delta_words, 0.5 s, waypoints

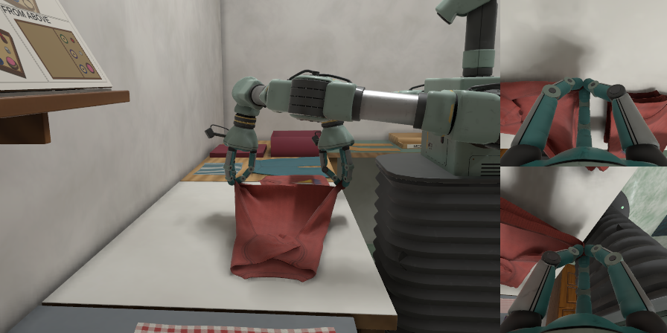R 242 266 1113, 17 98 -10, 98 -17 -6, 1, tips 0 -8 148, 6 5 149, -7 5 148. L -49 265 1154, -20 98 2, -42 -10 90, 0, tips 0 8 147, 8 -5 148, -7 -2 145. Base. Camera 368, 0 20 98, 100 2 0

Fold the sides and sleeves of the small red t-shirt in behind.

R right 1 up 2 tipaway 0 open 32t500526483i468481473m531482474 L left 1 up 2 away 1 tipaway 0 open 24t500476484i471517476m524512481 B500500500
